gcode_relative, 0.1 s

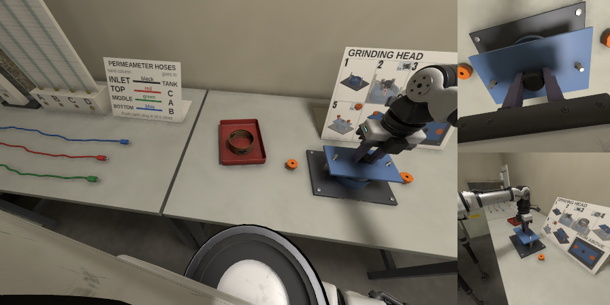R 630 -253 95, 0 0 -100, 16 -99 0, 31. Base. Camera 242 22 490, 59 18 -78, 29 -96 0

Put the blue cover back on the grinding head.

G91 G1 X0.0 Y-0.1 Z-1.3 A0.2 B0.0 C0.0 S50.3
